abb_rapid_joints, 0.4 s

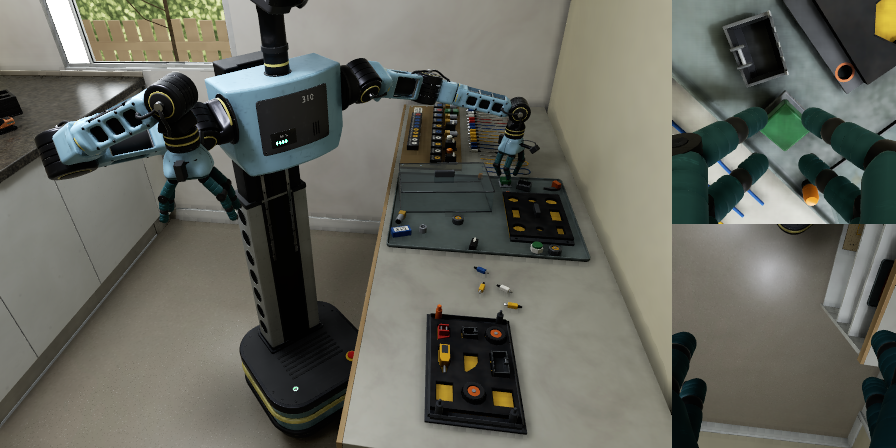R joints 146 84 -114 124 114 -113 -11, 329 -333 390, 0 0 -100, 57 82 0, 112, tips 19 -66 131, 19 66 131, -19 66 131, -19 -66 131. L joints -30 69 28 53 -102 76 -130, 235 726 54, 0 -1 -100, 10 -99 1, 21, tips 19 19 131, 19 -19 131, -19 -19 131, -19 19 131. Torso joints 752. Base. Camera 1119 -525 881, -69 43 -58, 56 83 -5
T_ROB_R: MoveAbsJ [146.1,83.8,-113.5,123.9,113.7,-113.1,-11.3], vmax, fine, tool0;
T_ROB_R: g_MoveTo 111.7;
T_ROB_R: Set_thumb [18.6,-65.9,131.1];
T_ROB_R: Set_index [18.6,65.8,131.2];
T_ROB_R: Set_middle [-18.6,65.8,131.2];
T_ROB_R: Set_ring [-18.6,-65.7,131.2];
T_ROB_L: MoveAbsJ [-30.4,69.2,27.9,52.9,-101.8,76.2,-129.9], vmax, fine, tool0;
T_ROB_L: g_MoveTo 21.4;
T_ROB_L: Set_thumb [18.6,19.0,131.0];
T_ROB_L: Set_index [18.6,-18.6,131.1];
T_ROB_L: Set_middle [-18.6,-18.9,131.3];
T_ROB_L: Set_ring [-18.6,18.6,130.8];
Set_torso [752.0];
Set_base [0.0,0.0,0.0];

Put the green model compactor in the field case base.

T_ROB_R: Set_index [18.6,65.7,131.2];
T_ROB_R: Set_middle [-18.6,65.7,131.2];
T_ROB_L: MoveAbsJ [-28.6,69.0,25.6,51.8,-101.7,75.2,-130.3], vmax, fine, tool0;
T_ROB_L: g_MoveTo 21.6;
T_ROB_L: Set_thumb [18.6,18.9,131.4];
T_ROB_L: Set_index [18.6,-18.8,131.1];
T_ROB_L: Set_middle [-18.6,-19.5,131.0];
T_ROB_L: Set_ring [-18.6,18.9,130.9];
Set_base [0.1,-0.1,0.0];
